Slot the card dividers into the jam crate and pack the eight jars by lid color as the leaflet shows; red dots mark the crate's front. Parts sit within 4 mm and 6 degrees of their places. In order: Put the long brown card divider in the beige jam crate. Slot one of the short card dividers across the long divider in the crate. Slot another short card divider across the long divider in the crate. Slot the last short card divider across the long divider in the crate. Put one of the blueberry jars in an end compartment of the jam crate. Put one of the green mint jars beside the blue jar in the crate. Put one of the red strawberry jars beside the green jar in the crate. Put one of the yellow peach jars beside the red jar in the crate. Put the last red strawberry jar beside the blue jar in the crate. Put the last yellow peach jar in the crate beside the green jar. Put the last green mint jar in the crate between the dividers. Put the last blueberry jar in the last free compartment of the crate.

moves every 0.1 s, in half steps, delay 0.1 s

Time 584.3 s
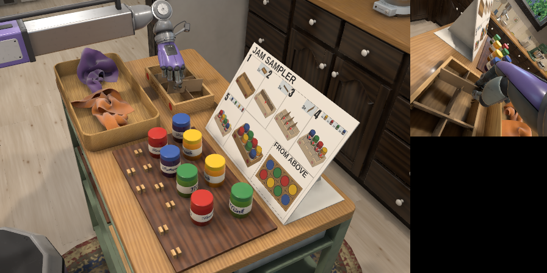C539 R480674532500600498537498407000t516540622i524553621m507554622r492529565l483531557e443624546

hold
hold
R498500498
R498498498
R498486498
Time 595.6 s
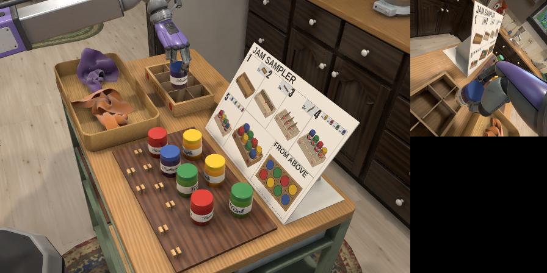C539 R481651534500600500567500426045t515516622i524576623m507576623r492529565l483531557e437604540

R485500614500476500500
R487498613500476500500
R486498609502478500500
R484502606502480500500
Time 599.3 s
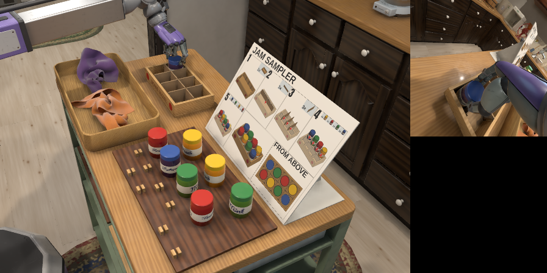C539 R477672574500600500583500444048t516514622i524577623m506577623r492528565l483531556e432622571

Rm500501500l501500500
Rt500495500i500505500m500505500r500500501l501500501
R498496498t500493500i500509500m500509500r500500505l500500506
R500480496t500493500i500510500m500510500r500499506l500500505
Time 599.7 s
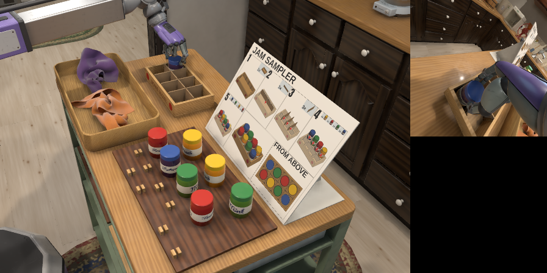C539 R476672574500600500583500444058t516509622i524583623m506582623r492529566l483531558e432622571

R502462494t499497500i500506500m500506500r499502508l500501509
R502458476t499500500r499502506l500501505
R502466454r499501504
R506476423r500501503l500501502
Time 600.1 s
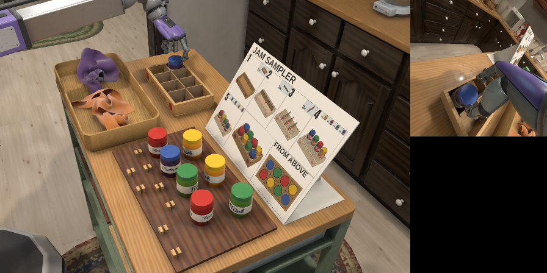C539 R477664568499600500583501444067t515507622i524588623m506588623r491530575l482531566e432616567

R510484403r500501503l500501502
R511492389l500501505
R509498385
R509498381
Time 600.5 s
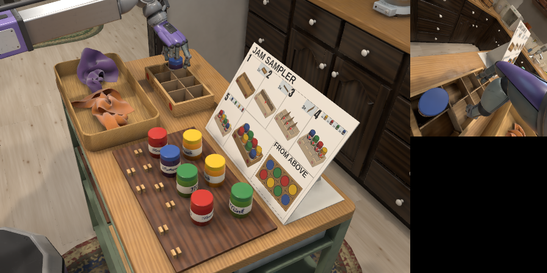C539 R480663545499600501583501444066t515507622i524588623m506588623r491531578l482532570e433615547

R509498383
R509498385
R511496383
R511496381
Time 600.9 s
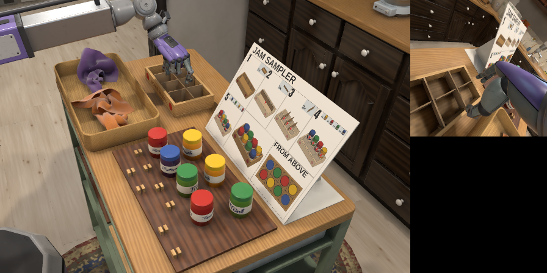C539 R482663521499600501583501444066t514507622i524588623m506588623r491531578l482532570e434615526

R509496379
R507498381
R507498383
R511500389
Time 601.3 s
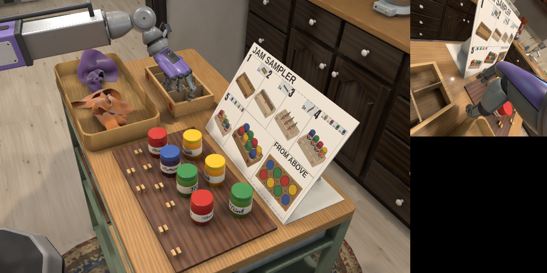C539 R484663499499600501583501444066t515507622i524588623m506588623r491531578l482532570e435615505

R515500388
R517502388
R516502390
R513498389
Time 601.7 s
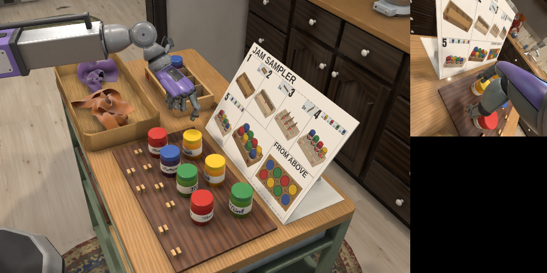C539 R487663476499600501583501444066t515507622i524588623m506588623r491531578l482532570e438615485

R509492389
R507492389
R506496391498500498500
R508500391
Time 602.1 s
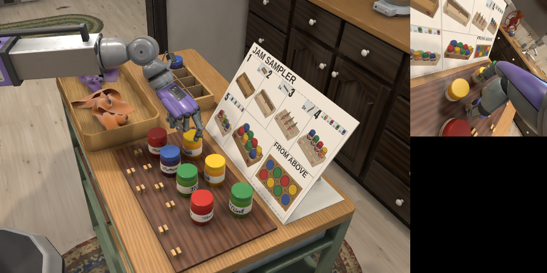C539 R490663451500600500583500444066t515507622i524588623m506588623r491531578l482532570e439615466

R508502391
R506504403
R506506419
R502512448
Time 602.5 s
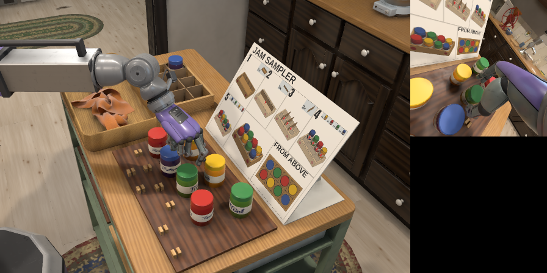C539 R491664433500600500583500444066t515507622i524588623m506588623r491531578l482532570e441616449

R500516472
R499510490
hold
R498498500
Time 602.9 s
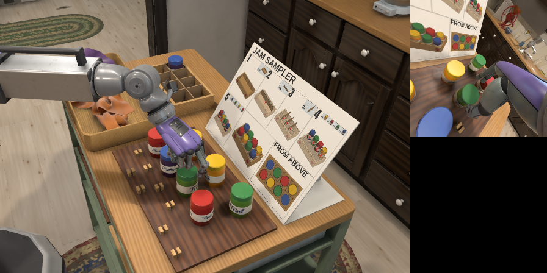C539 R491666429500600500583500444066t515507622i524588623m506588623r491531578l482532570e442618446

hold
hold
hold
R498498502
R498500504
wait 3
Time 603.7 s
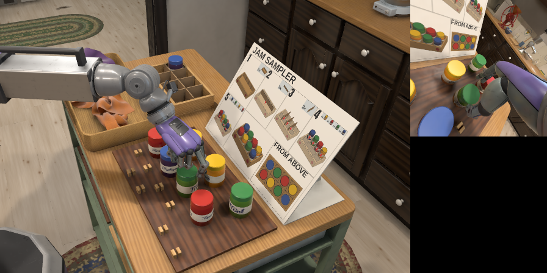C539 R491666430500600500583500444066t515507622i524588623m506588623r491531578l482532570e441618446

R496512502t500503500i500499500m500497500
R494526506t500507500i500496500m500493500
R496530506t500510500i500493500m500490500
R498524502t500510500i500490500m500489500
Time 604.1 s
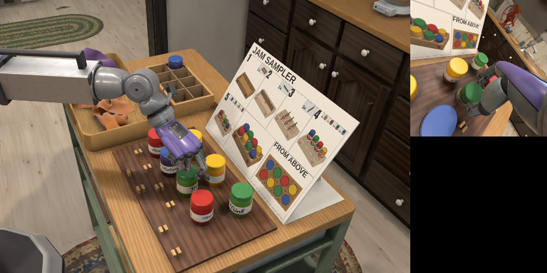C539 R491671431500600500583500444055t515513622i524584623m506581623r491531578l482532570e441622447

R498512500i500489500m500489500
Rt501500500i500489500m500500499
Rt500495499i500495500m500498499
Rt501504499i499498500m500495499r500500498l500500499
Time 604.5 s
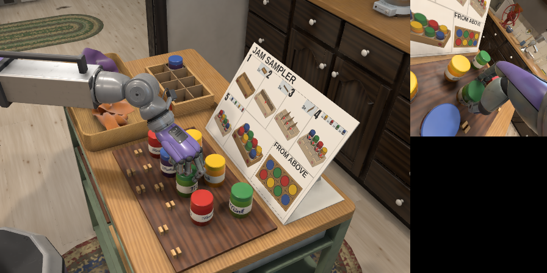C539 R491672430500600500583500444048t515514622i525576623m506577623r491531578l482532570e441623447

Rt501515497i498495499m500490498r500499496l501499497
Rt501520496i498491498m500488497l501499496
Ri499490498r500499496l502499496
Rt501520495i499487498m500485496r500499496l502499496
